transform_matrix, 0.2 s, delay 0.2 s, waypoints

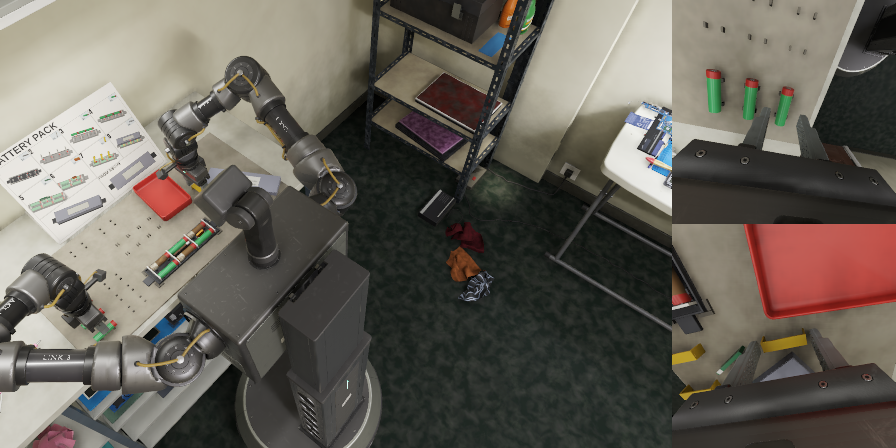R 547 -177 895, 0 0 -100, 100 -3 0, 70. L 410 306 924, 0 0 -100, -100 3 0, 38. Base. Camera -391 322 2172, 33 -43 -84, -79 -61 0
right matrix: 0.034 0.999 -0.003 0.547 0.999 -0.034 -0.003 -0.177 -0.003 -0.002 -1.000 0.895; gripper: 0.070
left matrix: -0.030 -1.000 0.000 0.410 -1.000 0.030 -0.003 0.306 0.003 0.000 -1.000 0.924; gripper: 0.038
base: 0.000 0.000 0.000

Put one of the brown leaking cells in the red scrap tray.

right matrix: 0.031 1.000 -0.001 0.533 1.000 -0.031 0.003 -0.160 0.003 -0.001 -1.000 0.939; gripper: 0.030
left matrix: -0.030 -1.000 -0.007 0.409 -0.999 0.030 -0.018 0.306 0.018 0.007 -1.000 0.925
base: 0.001 0.000 0.001
